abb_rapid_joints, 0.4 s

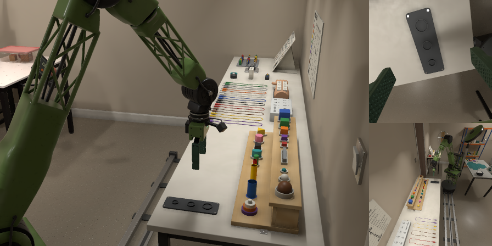R joints 3 23 118 0 38 49, 697 -38 213, 1 0 -100, -79 -61 0, 104. Torso joints 550. Base. Camera -78 -919 826, 58 72 -38, 78 -63 0
MoveAbsJ [3.4,23.3,118.4,-0.2,38.1,49.1], vmax, fine, tool0;
g_MoveTo 104.0;
Set_torso [550.1];
Set_base [0.0,0.0,0.0];

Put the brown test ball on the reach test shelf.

MoveAbsJ [3.0,22.9,118.9,0.2,38.1,49.2], vmax, fine, tool0;
